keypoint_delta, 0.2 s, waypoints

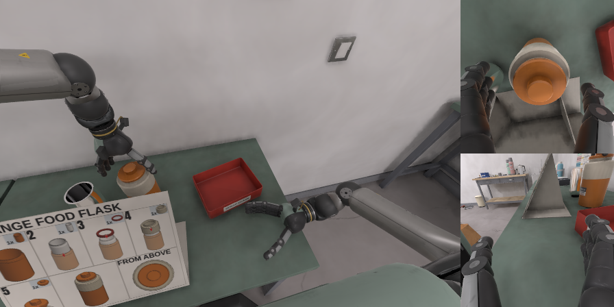R 87 581 228, -95 9 -29, -29 0 96, 126, tips 0 -75 145, 23 74 147, 0 74 147, -23 74 147. L -313 462 370, 0 100 0, 100 0 -9, 126, tips 0 74 145, 23 -73 147, 0 -73 147, -23 -73 147. Base. Camera 656, 0 73 68, 100 0 0

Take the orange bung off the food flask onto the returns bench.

R500500500t500500500i500500500m500500500r500500500 L500525499491500502510499500t500492500i500508500m500508500r500508500 B500500500
